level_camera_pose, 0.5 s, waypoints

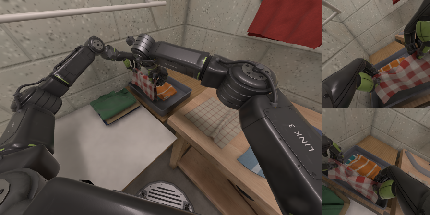R -42 329 471, -26 96 9, 69 12 71, 0, tips 17 47 121, 21 62 125, 4 62 125, -12 56 121, -27 60 110. L -143 327 579, 29 95 10, -69 28 -66, 2, tips 16 -43 122, 20 -60 125, 4 -60 126, -12 -61 120, -27 -56 109. Base. Head 12 48. Camera 507, 0 74 67, 100 0 0
R490582368474596509569512571000t500500500i500500500m500500500r500500500l500500500 L464582395529595510431528434002t500500500i500500500m500500500r500500500l500500500 B500500500 E500500

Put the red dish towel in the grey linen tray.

R487584370474596509568512572000t500511495i499490497m500496498r500499500 L461583397528595512432529433000t501486494i500512496m500508497
